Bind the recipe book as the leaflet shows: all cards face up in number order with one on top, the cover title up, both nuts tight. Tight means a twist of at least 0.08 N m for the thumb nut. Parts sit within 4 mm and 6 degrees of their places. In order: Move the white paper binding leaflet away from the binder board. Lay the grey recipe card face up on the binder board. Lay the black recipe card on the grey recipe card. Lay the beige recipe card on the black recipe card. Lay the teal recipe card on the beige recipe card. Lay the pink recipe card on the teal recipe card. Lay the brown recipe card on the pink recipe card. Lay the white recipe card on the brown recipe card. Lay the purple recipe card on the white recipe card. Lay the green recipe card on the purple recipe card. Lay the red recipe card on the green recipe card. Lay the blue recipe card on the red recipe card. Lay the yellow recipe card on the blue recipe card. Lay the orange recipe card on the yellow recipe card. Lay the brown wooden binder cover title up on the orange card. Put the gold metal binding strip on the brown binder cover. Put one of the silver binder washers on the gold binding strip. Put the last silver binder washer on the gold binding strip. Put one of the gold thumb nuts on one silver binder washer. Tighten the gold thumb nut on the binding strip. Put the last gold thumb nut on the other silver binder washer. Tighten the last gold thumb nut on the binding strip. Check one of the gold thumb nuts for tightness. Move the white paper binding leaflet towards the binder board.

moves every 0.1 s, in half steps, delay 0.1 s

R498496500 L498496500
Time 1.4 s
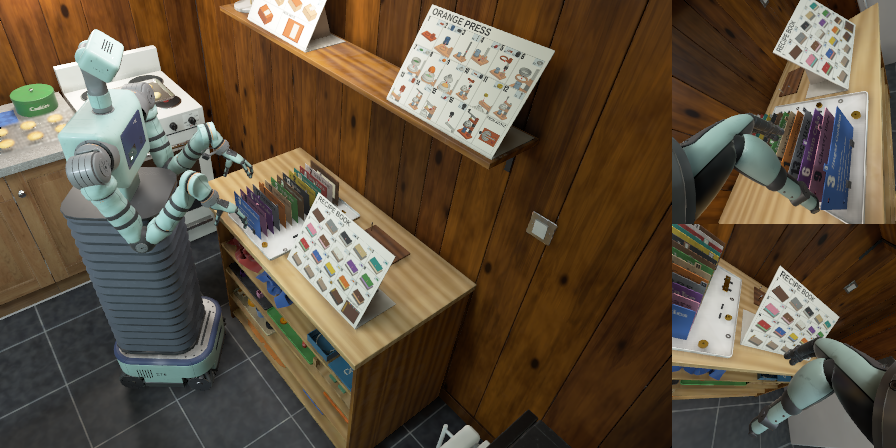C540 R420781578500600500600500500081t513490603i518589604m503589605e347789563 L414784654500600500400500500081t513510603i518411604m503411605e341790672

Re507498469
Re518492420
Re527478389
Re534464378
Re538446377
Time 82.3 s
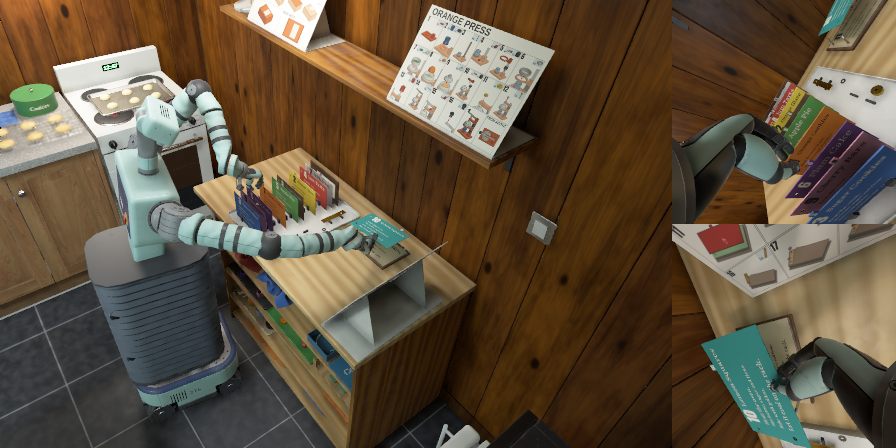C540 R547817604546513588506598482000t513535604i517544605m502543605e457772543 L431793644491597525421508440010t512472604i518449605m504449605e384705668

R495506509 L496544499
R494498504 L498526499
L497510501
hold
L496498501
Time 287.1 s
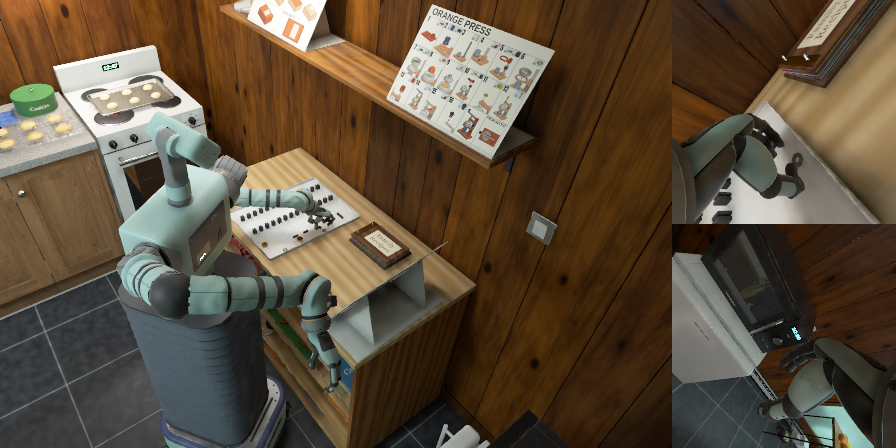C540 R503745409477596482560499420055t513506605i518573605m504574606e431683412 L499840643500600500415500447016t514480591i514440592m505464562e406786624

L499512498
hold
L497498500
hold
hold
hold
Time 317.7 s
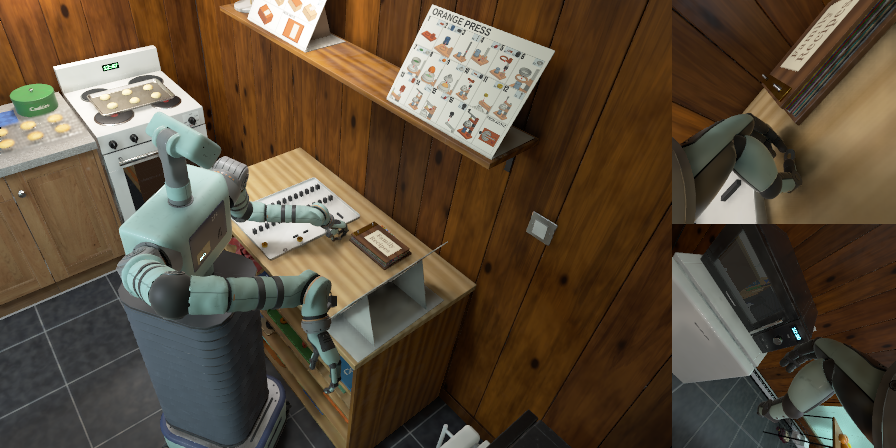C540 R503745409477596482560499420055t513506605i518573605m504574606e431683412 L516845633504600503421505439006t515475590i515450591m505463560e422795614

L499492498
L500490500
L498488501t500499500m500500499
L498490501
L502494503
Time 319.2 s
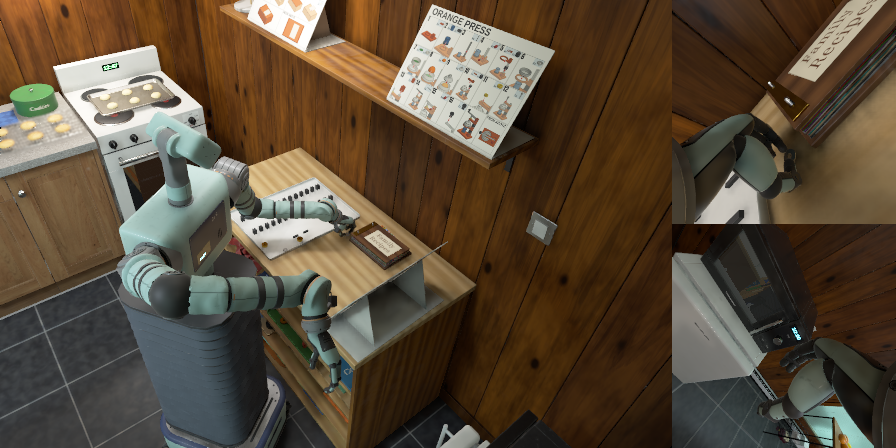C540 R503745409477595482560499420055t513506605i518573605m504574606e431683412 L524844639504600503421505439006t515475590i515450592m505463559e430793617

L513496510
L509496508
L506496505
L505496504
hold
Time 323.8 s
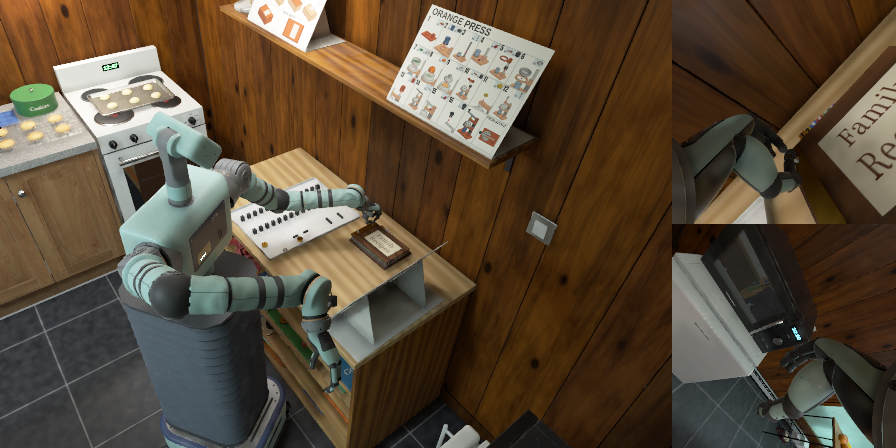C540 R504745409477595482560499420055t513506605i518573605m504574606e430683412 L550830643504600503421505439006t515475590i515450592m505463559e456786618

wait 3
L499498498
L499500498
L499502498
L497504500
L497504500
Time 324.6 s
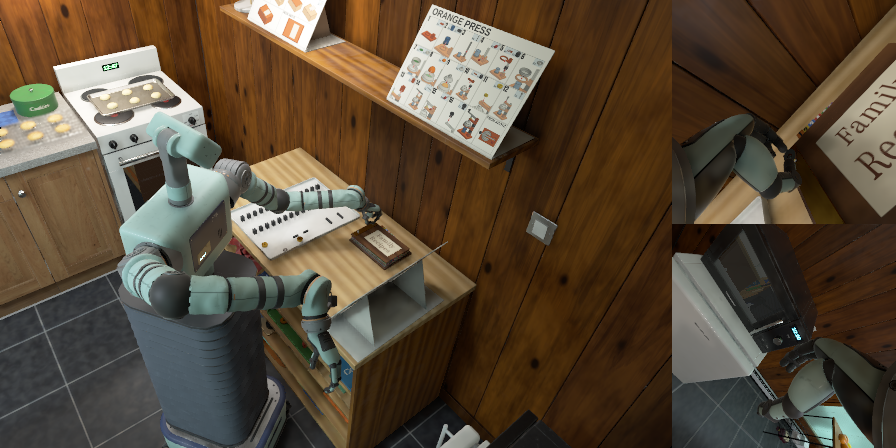C540 R504745409477595482560499420055t513506605i518573605m504574606e430683412 L550831643504600503421505439006t515475590i515450592m505463559e456786618

L496506498
L498506497
L499504498
Li500501500
Lt500501500i500499500
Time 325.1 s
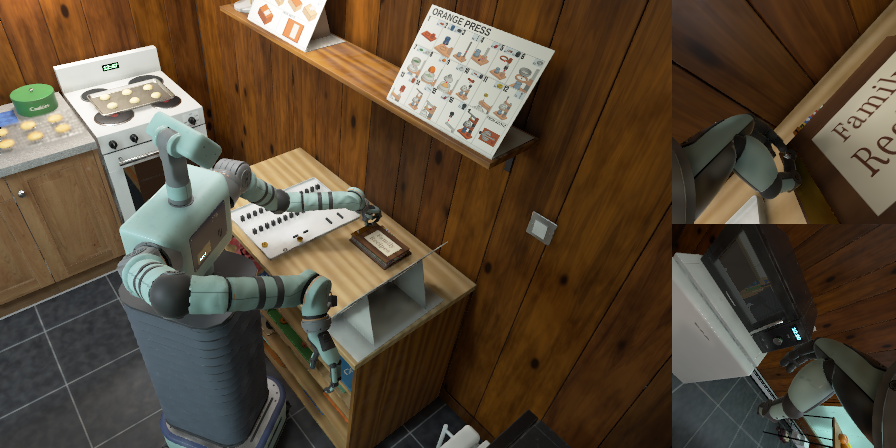C540 R504745409477595481560499420055t513506605i518573605m504574606e430683412 L550833643504600503421505439006t515475590i515450592m505463559e456786617

Lt500502500
Lt500503500i500497500
Lt499505500i499493500m500500501
Lt500502500m500500502
Lm500500503
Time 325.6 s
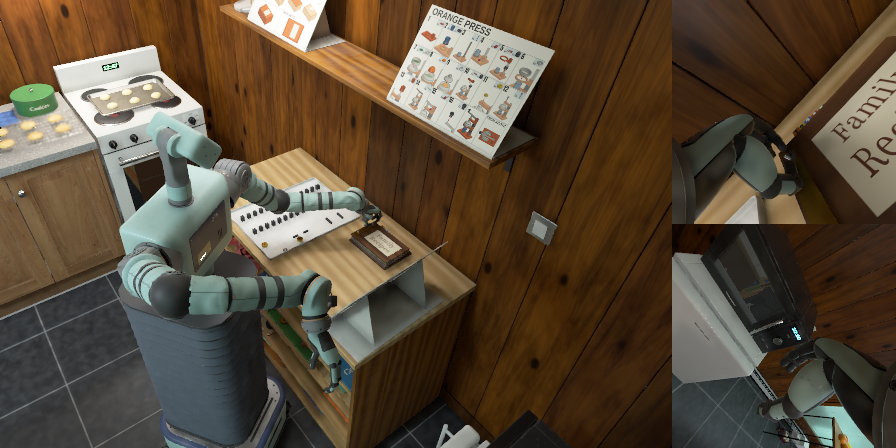C540 R504745409477595482560499420055t513506605i518573605m504574606e430683412 L550833643504600503421505439012t514479590i515446592m505463559e456786617

hold
L497490500
L494482499t500502501i500497500m500500501
L487472500
L476464501e478498517
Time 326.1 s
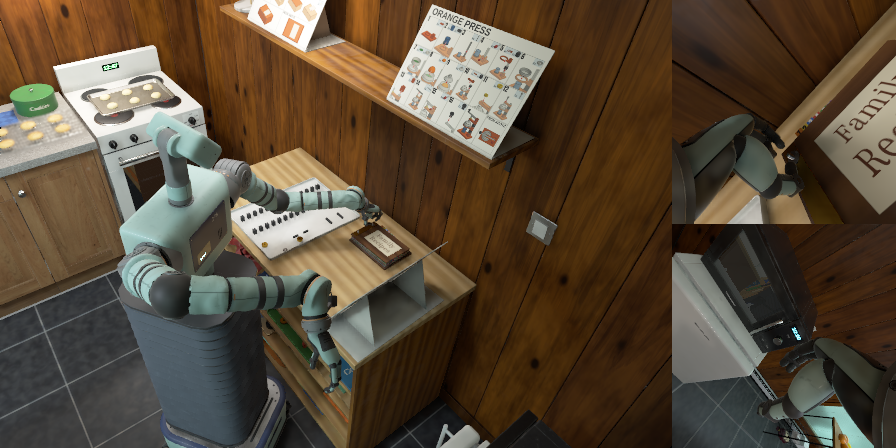C540 R504745409477595482560499420055t513506605i518573605m504574606e430683412 L549831643504600503421505439014t514479591i514442592m505464562e456786617

L454462495
L433466488501500502500
L411474479
L394484470500498500500
L385490462
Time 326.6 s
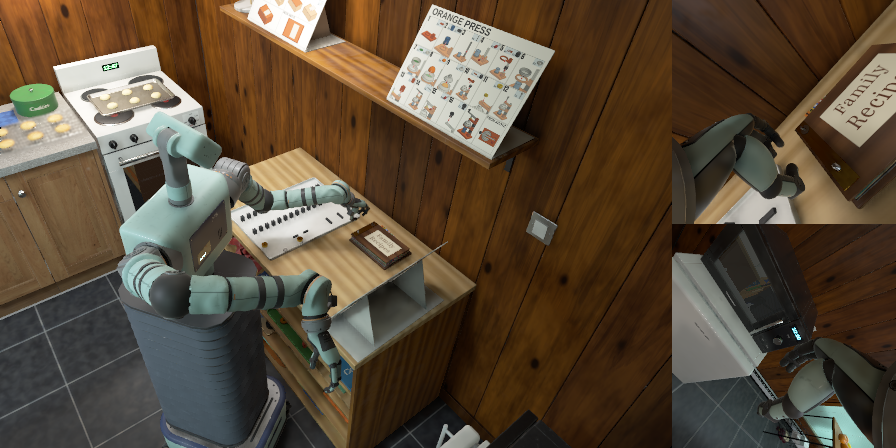C540 R504745409477595482560499420055t513506605i518573605m504574606e430683412 L532823640504600504421505439017t514481591i514440592m505464562e441789621

L381494460498498501500
L380496458500496503500
L380496458
L381498460e387490473
L385502462498498501500e387480470
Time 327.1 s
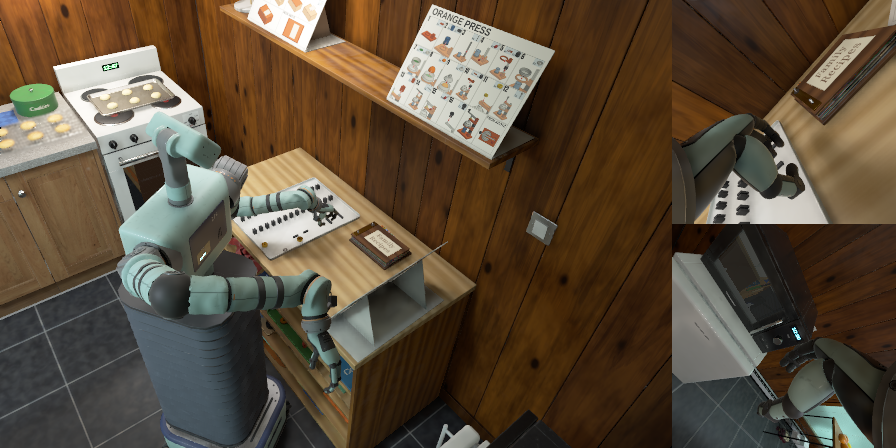C540 R503745409477595482560499420055t513506605i518573605m504574606e431683412 L500822629504600504422506437017t514481591i514440592m505464562e410793615

L394508460e394476463
L403514461498498501500e402468464
L412524464e414454483
L423532465e426450489
L433534468e441452495
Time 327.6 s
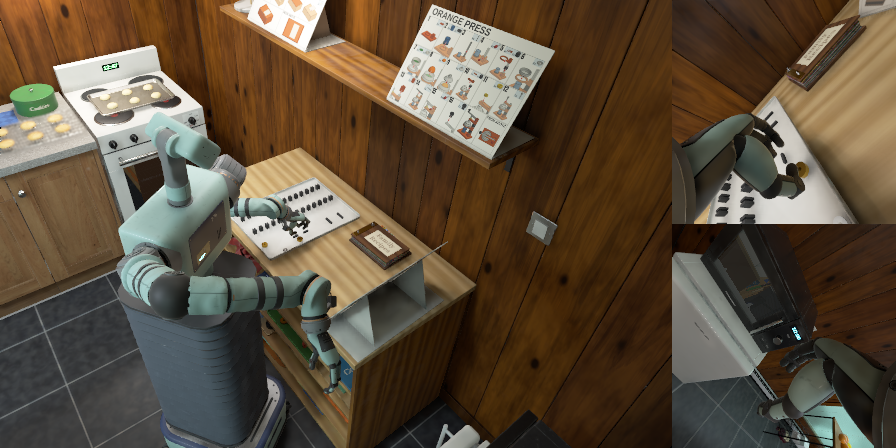C540 R503745408477596482560499420055t513506605i518573605m504574606e431683412 L474826619504600504423506436017t514481591i514440592m505464562e382785607

L443534471e455460497
L456530478e468474491
L469524486e482482499
L484516492e494488505
L493508498e500496503
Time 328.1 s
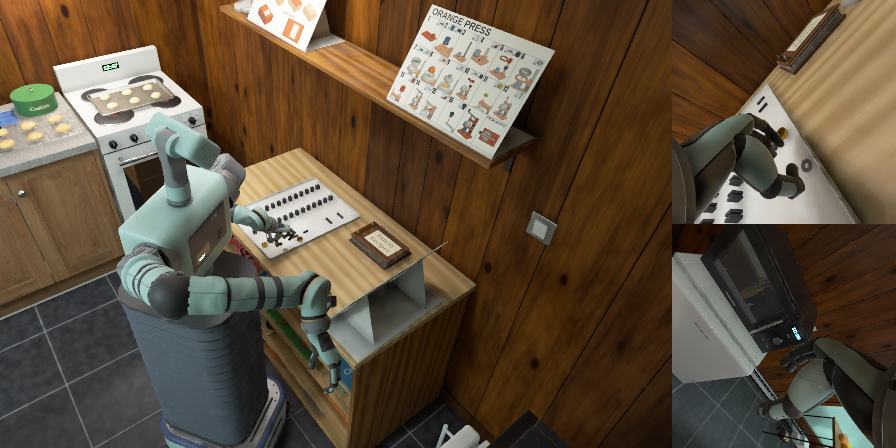C540 R503745408477596482560499420055t513506605i518573605m504574606e431683412 L462835612504600504423505436017t514481591i514440592m505464562e370775605

hold
L498500501
hold
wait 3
L501498502
hold
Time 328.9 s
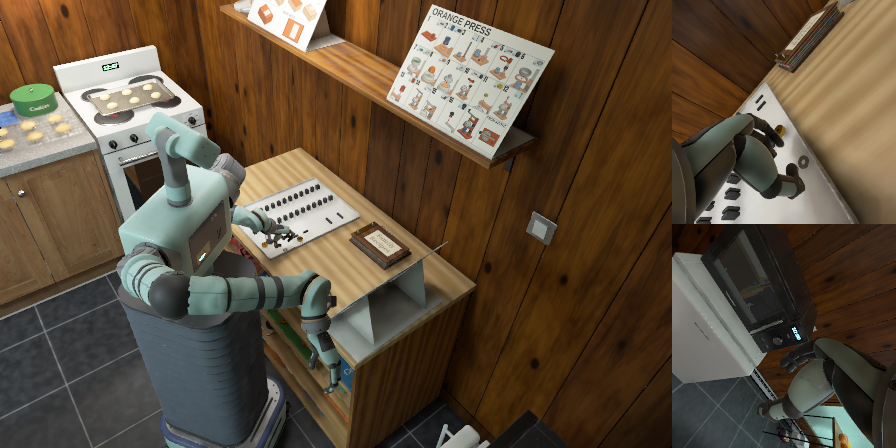C540 R503745408477596482560499420055t513506605i518573605m504574606e431683412 L461836612504600503423505436017t514481591i514440592m505464562e370775606

hold
hold
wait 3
L500508500
L501518502
L501524502500498500500
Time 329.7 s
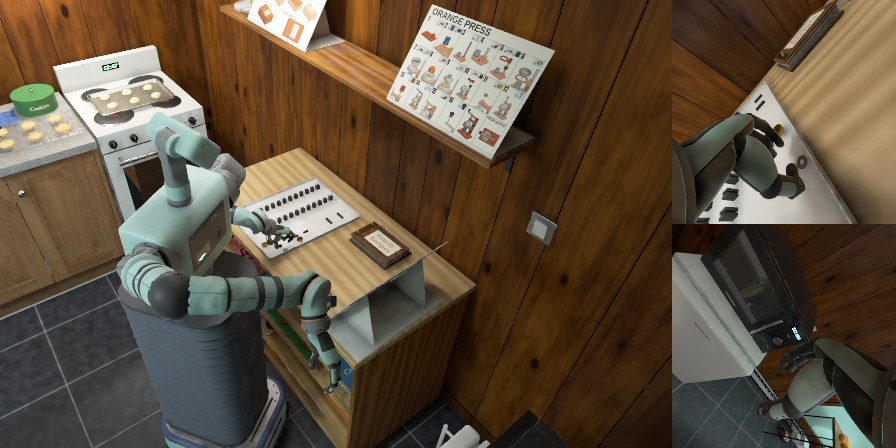C540 R503745408477596482560499420055t513506605i518573605m504574606e431683412 L462837612503600503423505436017t514481591i514440592m505464562e370775606

L501528502
L500522500
L498512501
L498506501
hold
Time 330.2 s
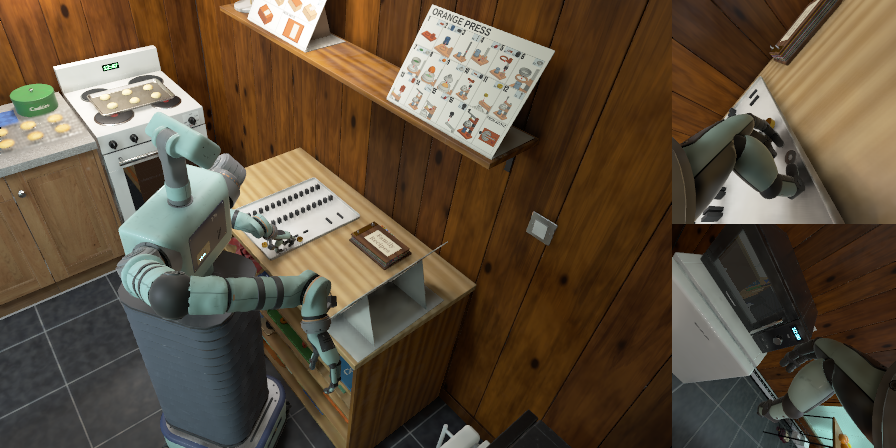C540 R503745408477596482560499420055t513506605i518573605m504574606e431683412 L462843613503600504424505435017t514481591i514440592m505464562e372778604

hold
Lt500500499
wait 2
L499498498
hold
L500500500
L500500500
Lt500495501i500505500
hold
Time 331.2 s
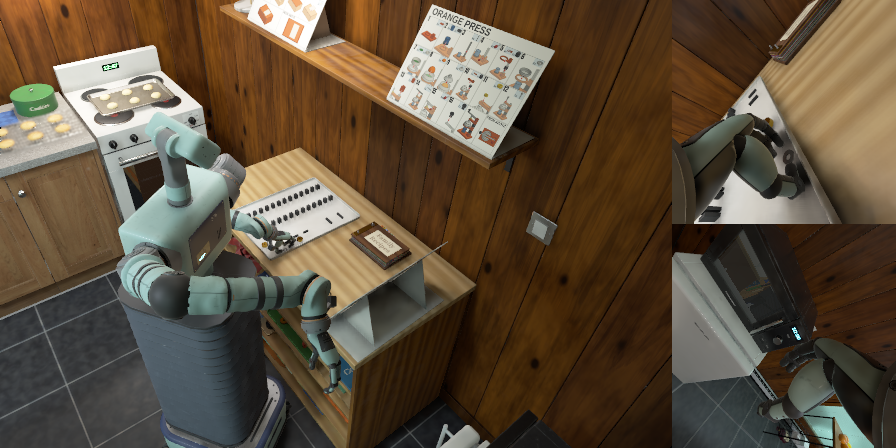C540 R503745408477596482560499420055t513506605i518573605m504574606e431683412 L462844612503600504424505435016t514481590i514440592m505464562e372778604

Li500505500
Lt500498500i501505500
Lt500499500i501505500
Lt500499500i501505500
Lt500498500i500505500
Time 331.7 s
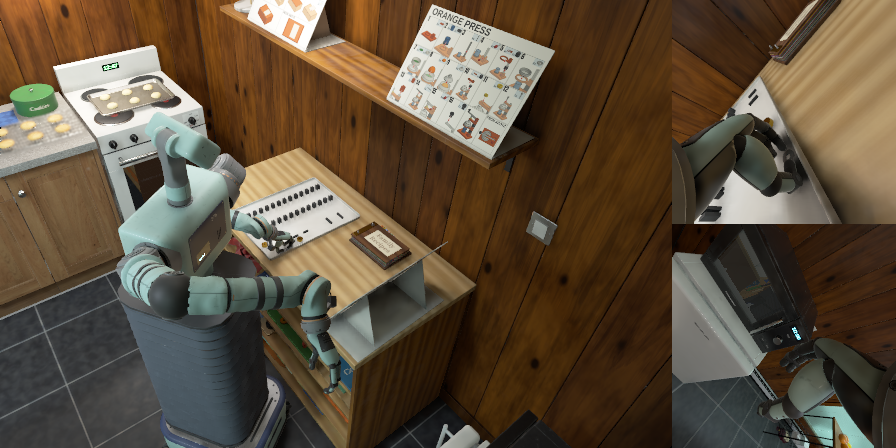C540 R503745408477596482560499420055t513506605i518573605m504574606e431683412 L462844612503600503424505435008t514476590i515448592m505464562e372778604

Lt500497500i500505500
L500500500t500499500i500501500
Lt500499499i500502499m500500499
L498502501m500500498
hold
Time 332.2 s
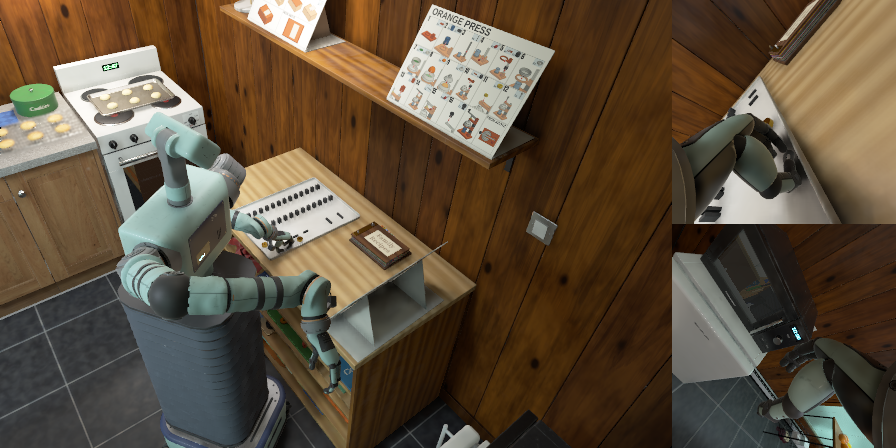C540 R503745408477596482560499420055t513506605i518573605m504574606e431683412 L462844612503600504424505435006t514475591i515450592m505464562e372778604

L498500501m500500498
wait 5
L498496501
L498492501e501494512
L500488500i501503499m500500499e501492514
L500486500e498494507
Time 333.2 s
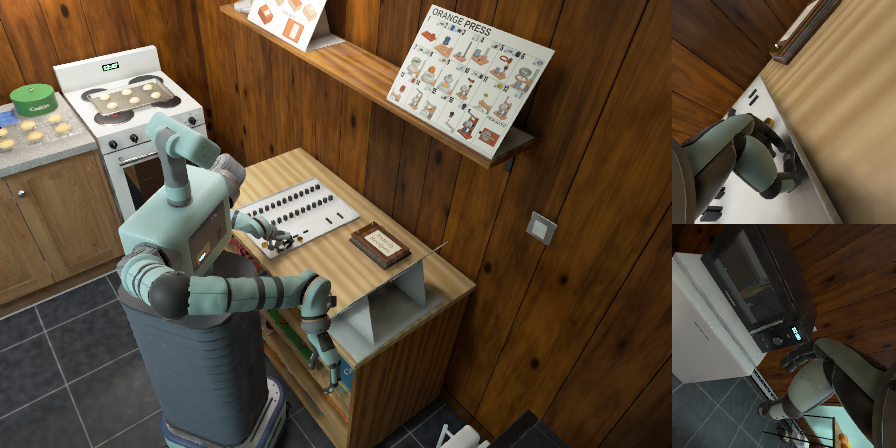C540 R503745408477596482560499420055t513506605i518573605m504574606e431683412 L462843612503600504424505435006t514475590i515450592m505464560e372778605

L498484501e497496502
L498482501e497496502
L501486502e500498503
L505492506e504500505
L510492510e507502510
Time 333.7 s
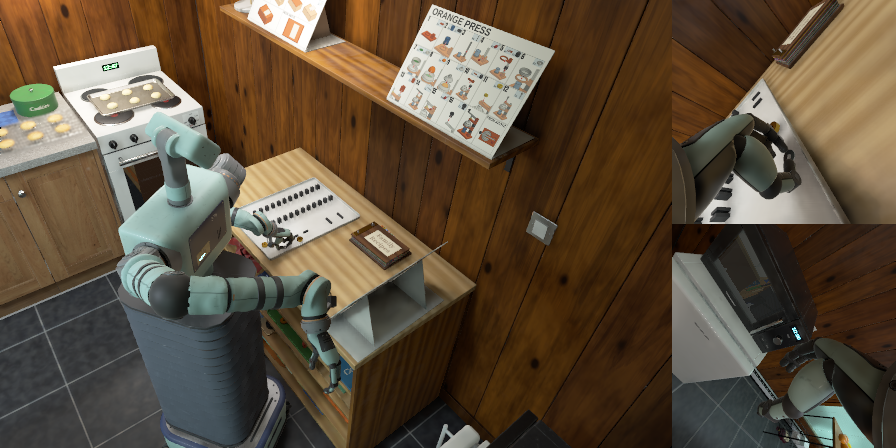C540 R503745408477596482560499420055t513506605i518573605m504574606e431683412 L462840613503600503424505435006t514475590i516450592m505464559e372776606

L515492513e511504514
L519492518e516506518
L523492520e519508518
L526494521e522508519
L526496521e523510517
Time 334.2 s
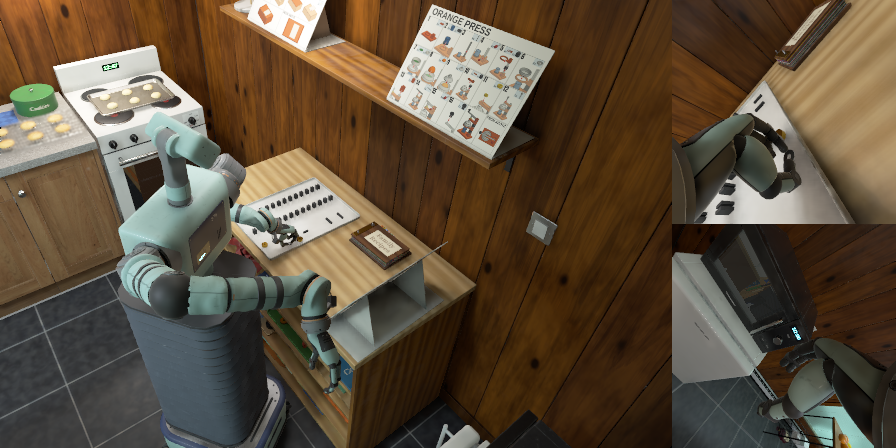C540 R503745408477596482560499420055t513506605i518573605m504574606e431683412 L467838617503600503424505435006t514475590i516450592m505464559e376778610

L526498521e523510517
L526498521e523508517
L526496521e525506516
L526496521e525506516
L526498521e525508516
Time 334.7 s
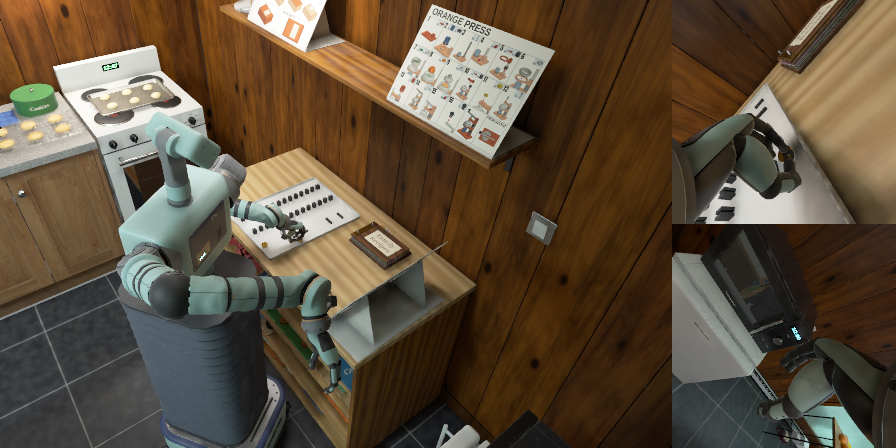C540 R503745409477596482560499420055t513506605i518573605m504574606e431683412 L474838623503600503424505435006t514475590i516450592m505464559e382780615

L527496519e525506516
L526496521e525504516
L526496521e525504516
L526498521e524504515
L525496519e524504515
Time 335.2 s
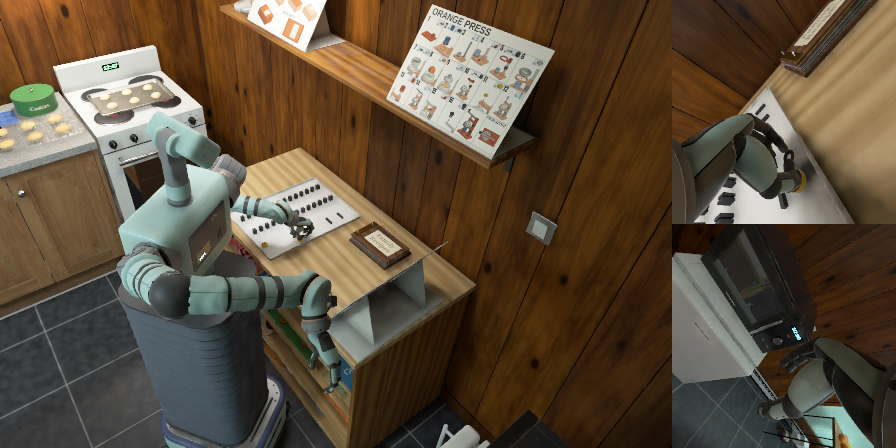C540 R503745409477596482560499420055t513506605i518573605m504574606e431683412 L482838628503600503424505435006t514475590i516450592m505464559e390782620

L521496517e521502511
L518496514e517502509
L513496510e513502508
L508496507e508502504
L502496503e504500502
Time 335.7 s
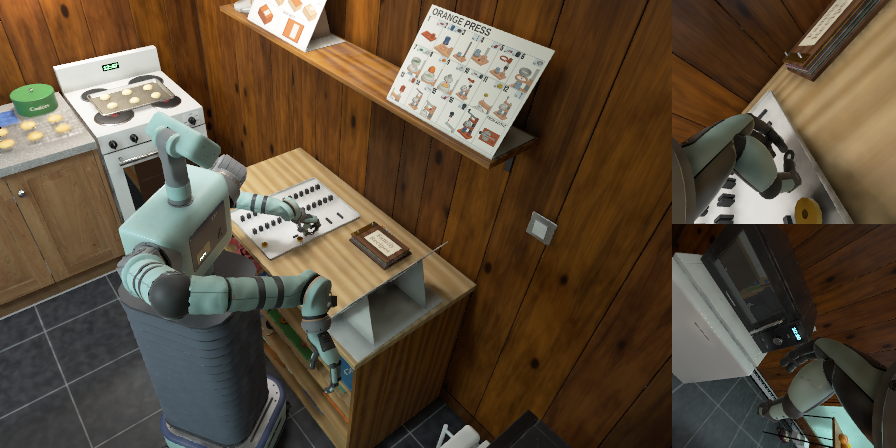C540 R503745409477595482560499420055t513506605i518573605m504574606e431683412 L488838633503600503424505435006t514475590i516450592m505464559e395782623

Le500498500
hold
hold
hold
L503496500
L508496501
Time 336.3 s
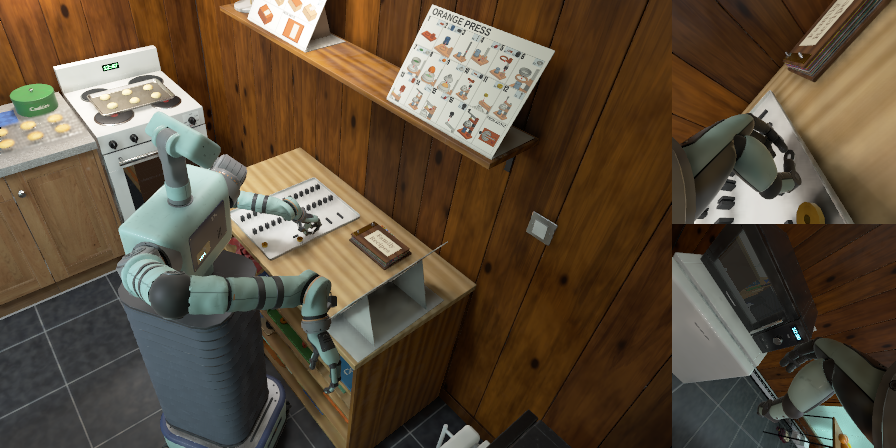C540 R503745409477595482560499420055t513506605i518573605m504574606e431683412 L488838633503600503424505435006t514475590i516450592m505464559e396782623

L516496501
L522494503
L528494504
L532494503
L535492503
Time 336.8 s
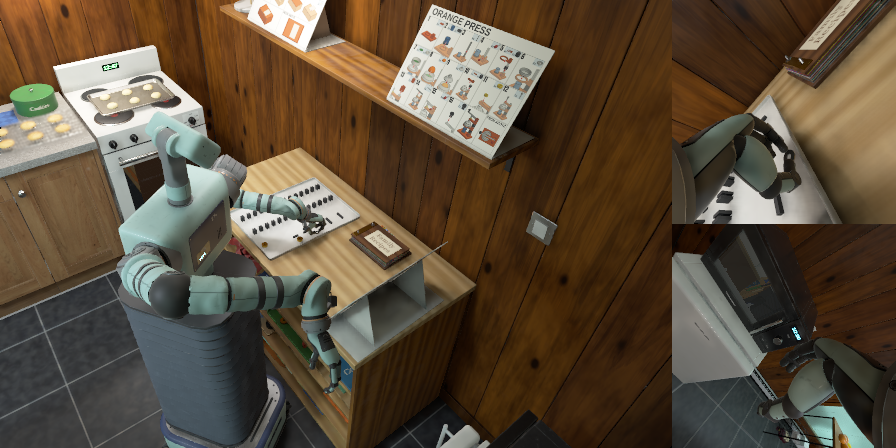C540 R503745409477596482560499420055t513506605i518573605m504574606e431683412 L494838634503600503424505435006t514475590i516450592m505464559e401784624

L534492505
L534492502
L534492502
L533488500
L531486501e532502506
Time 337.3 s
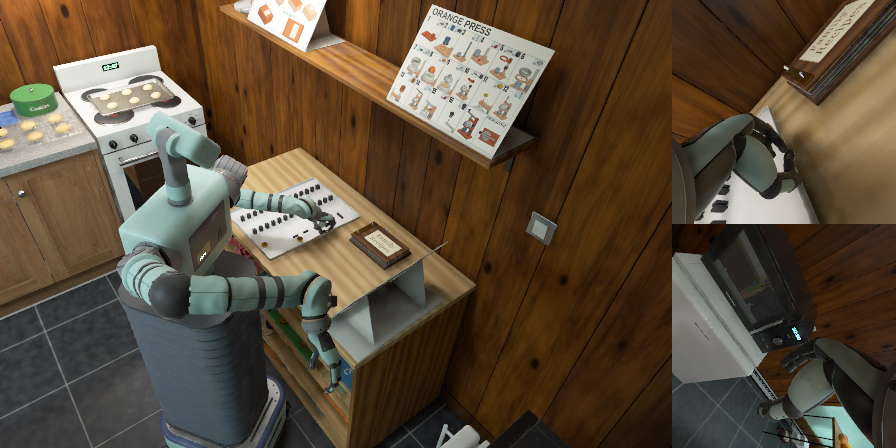C540 R504745409477595482560499420055t513506605i518573605m504574606e431683412 L504837635503600503424505435006t514475590i516450592m505464559e410786625

L532484499e530500507
L530482497e532502503
L530480497e531504501
L532480496e533504500
L532480496e532502499
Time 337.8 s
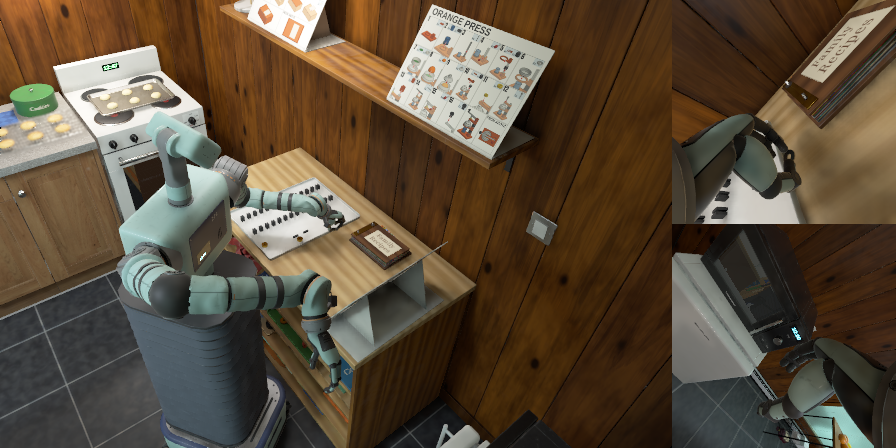C540 R504745409477595482560499420055t513506605i518573605m504574606e431683412 L513833635503600503424505435006t514475590i516450592m505464559e419787626

L529480495e532502499
L529482495e532502499
L531484494t501499500e533502497
L532484493
L532486493
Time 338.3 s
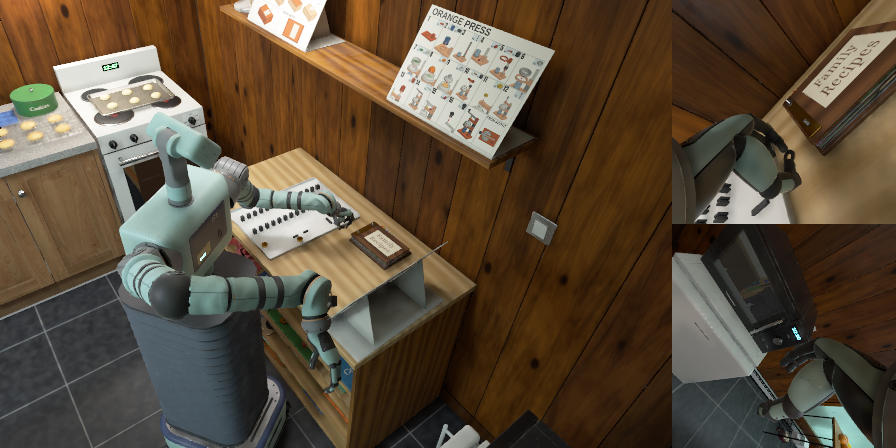C540 R503745409477595482560499420055t513506605i518573605m504574606e431683412 L522829633503600503424505435006t514475591i516450592m505464559e429788625

L531488491
L531488491
L528488491500500497500
L524490492
L515494493
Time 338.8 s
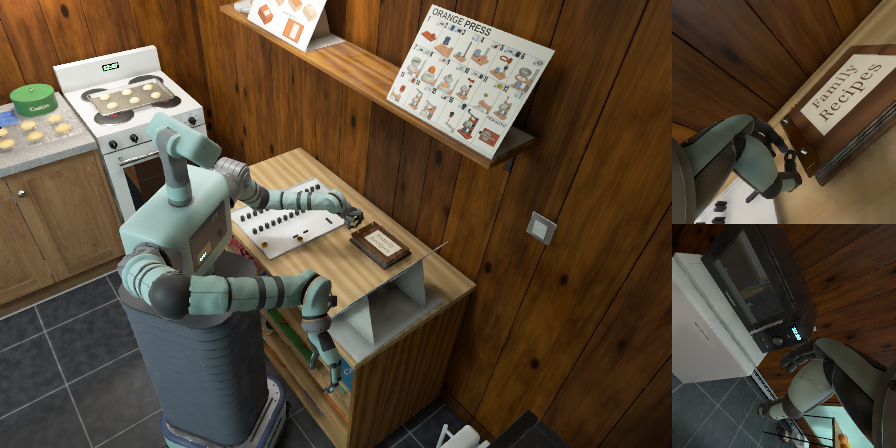C540 R504745409477595482560499420055t513506605i518573605m504574606e431683412 L532827631504600503424505435006t515475591i516451592m505464559e438788623

L509494496
hold
hold
L499496498
hold
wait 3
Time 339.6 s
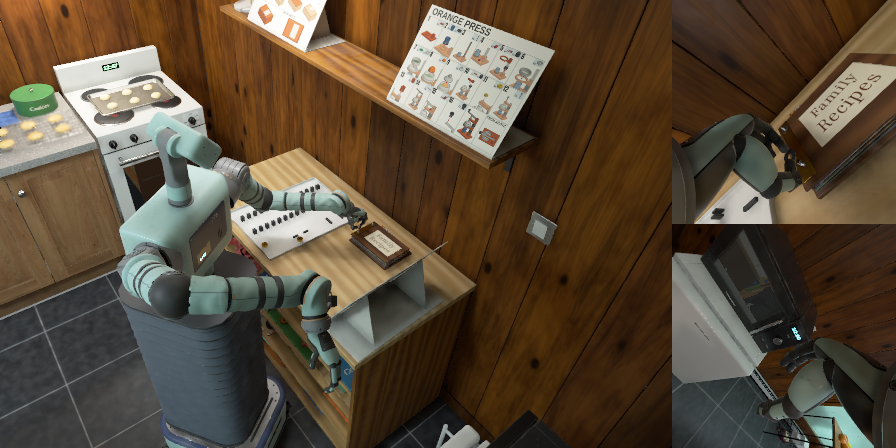C540 R503745409477595482560499420055t513506605i518573605m504574606e430683412 L535826630504600503424505435006t515475591i516451592m505464559e441788622

hold
hold
L496496498
hold
L497496500
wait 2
L497500500
L497504500
L498508501
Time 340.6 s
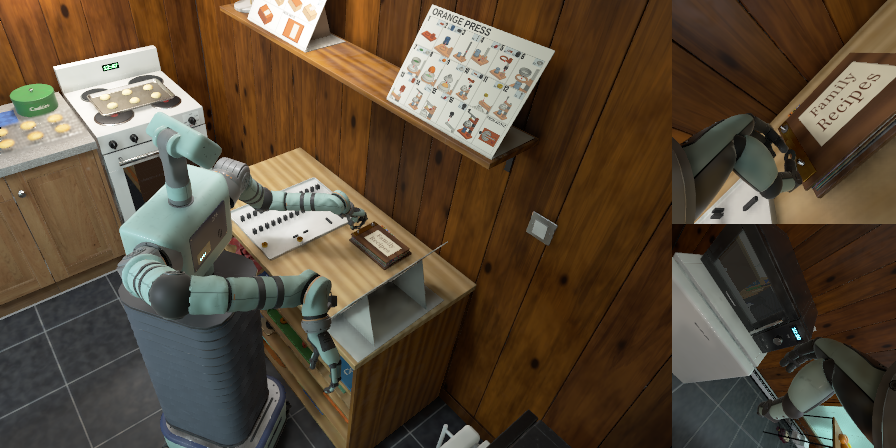C540 R504745409477595482560499420055t513506605i518573605m504574606e430683412 L534827630504600503424505435006t515475591i516451592m505464559e440788622

L498512501
L497510500
L496506501
hold
hold
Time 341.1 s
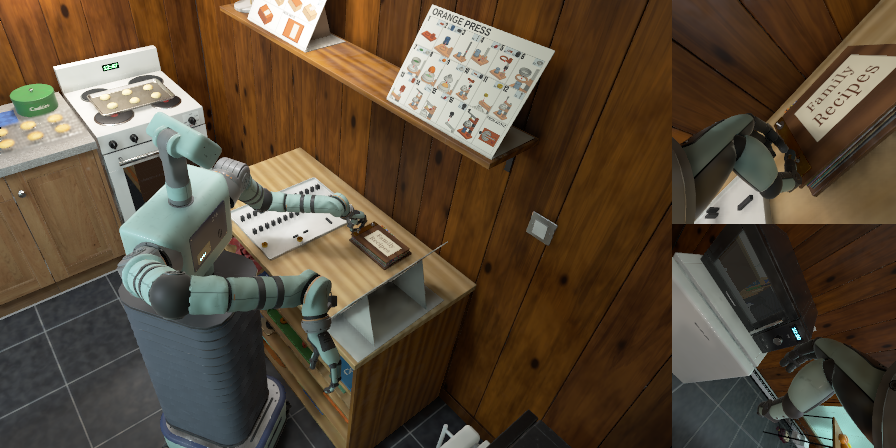C540 R504745409477595482560499420055t513506605i518573605m504574606e430683412 L534830631504600503424505435006t515475591i516451592m505464559e440789622

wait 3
L500498500
L500502500
L499504498
L499504498
L497504500
L497504500
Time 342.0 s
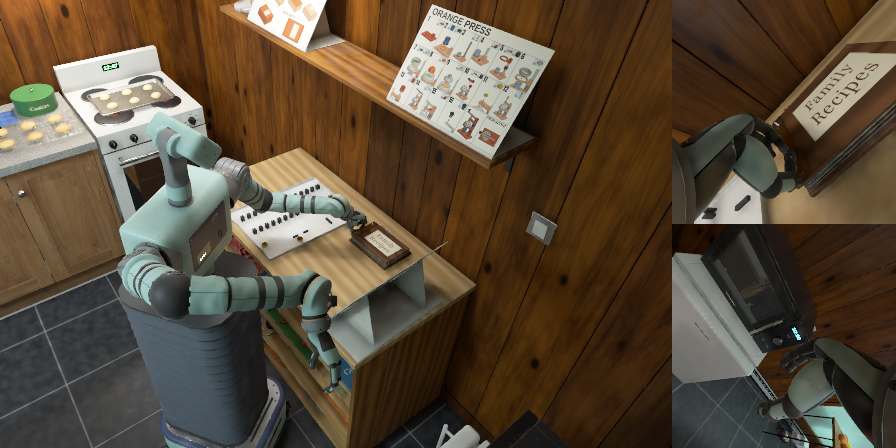C540 R504745409477595482560499420055t513506605i518573605m504574606e430683412 L535831631504600503424505435006t515475591i516451592m505464559e440789622

L497504500
L499504498i500501499
Lt500499500
L497498500t500501500i500499500
Lt500502500i500498500
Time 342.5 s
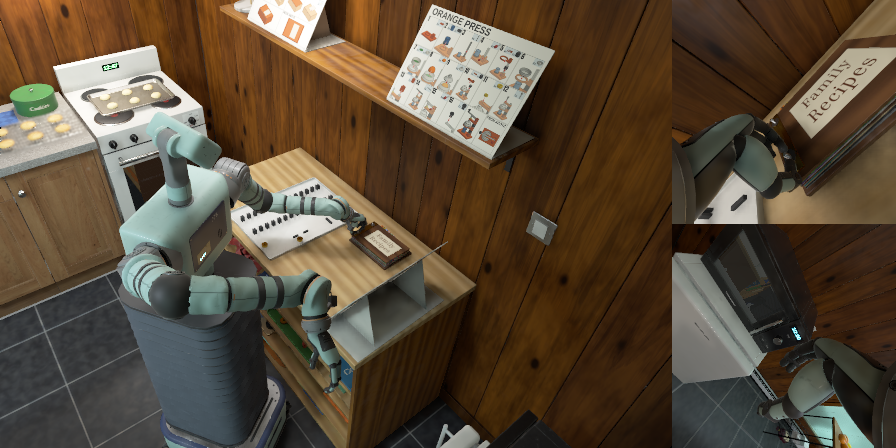C540 R504745409477595482560499420055t513506605i518573605m504574606e430683412 L535833631504600503424505435006t515475591i516451592m505464559e440789621

Lt500503500i500497500
Lt499505500i499492500m500500501
Lt499503500m500500503
Lt499500500
hold
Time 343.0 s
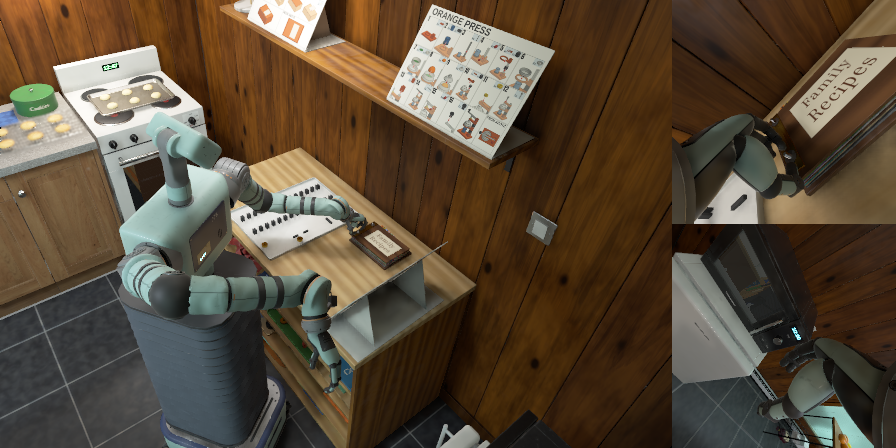C540 R503745409477595482560499420055t513506605i518573605m504574606e430683412 L534833631504600503424505435013t514480591i515444592m505464560e440789621

L499490498m500500501
L496480501t500502499i499498499m500500501
L488470507
L477464513501502502500i499498500e483486521
L454462515500504503500
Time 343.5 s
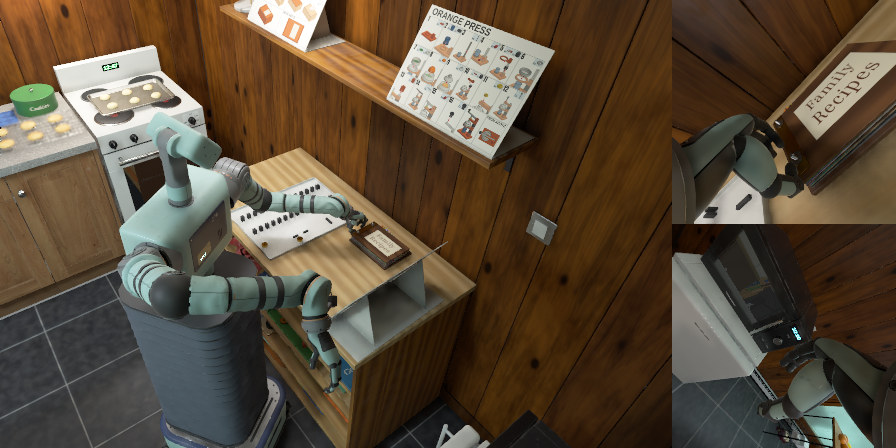C540 R504745409477595482560499420055t513506605i518573605m504574606e430683412 L534830631504600503424505435015t514480590i514441591m505464562e439789622

L430464513497508502500
L403474508497512502500
L386484502498514504500
L380492494498514504500
L381500485496514505500
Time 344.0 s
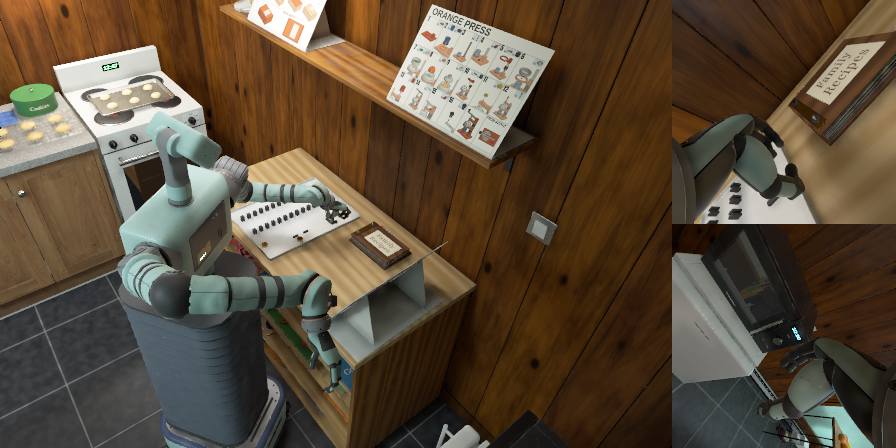C540 R503745409477595482560499420055t513506605i518573605m504574606e431683412 L512822634502600502418503442017t514481590i514440592m505464562e418783630

L390510481496512505500e395466497
L402518477497508502500e406470486
L415526477e418480475
L427528477e433488468
L445526481
